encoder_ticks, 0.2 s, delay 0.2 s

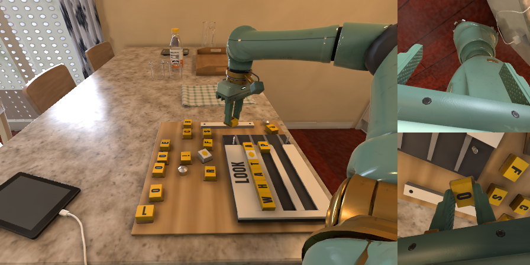R joints -14 110 19 95 137 -97 49, 445 -501 88, 2 1 -100, 14 99 2, 26. L joints 148 46 -86 114 -96 139 -156, 319 189 315, 0 0 -100, 0 -100 0, 110. Torso joints 275. Base. Head -45 36. Camera 153 -62 406, 57 -57 -59, -71 -71 0
1886,3295,2266,3130,3612,941,2604,26,3729,2567,1066,3340,961,3632,273,110,275,0,0,2048,1536,2458

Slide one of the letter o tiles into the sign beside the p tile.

2258,3172,1977,3194,3581,800,2913,0,3731,2568,1066,3339,960,3634,270,110,274,0,0,2048,1537,2458
